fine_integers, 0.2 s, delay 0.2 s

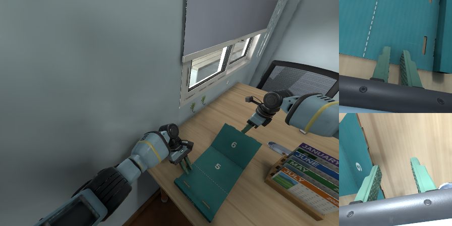R 594 -427 127, 16 11 -98, 64 -77 2, 49. L 445 -107 18, -49 -42 -76, -65 76 -1, 18. Head -3 41. Camera 173 -4 616, 75 -4 -66, -5 -100 0
59395,-42660,12657,-28951,-10403,-2943,4859,44501,-10745,1797,8430,-23125,3187,1786,-519,7202

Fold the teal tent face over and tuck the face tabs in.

55680,-37372,13766,-26416,-9976,-1133,5030,44365,-10640,314,8589,-23217,3115,1769,-496,7192
